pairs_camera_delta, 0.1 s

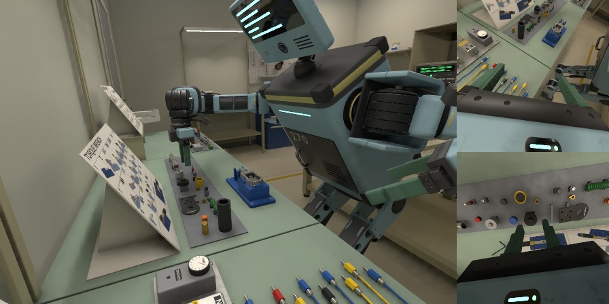R -150 31 817, 6 96 28, 43 23 -87, 38. L 263 52 382, -53 41 74, 72 -23 65, 110. Base. Camera 368, -6 -96 -28

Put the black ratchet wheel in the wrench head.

R: position x=-14 y=+11 z=+5 rotation rx=+0.3 ry=+4.7 rz=+1.6 grip=+3 | L: position x=+0 y=+0 z=+0
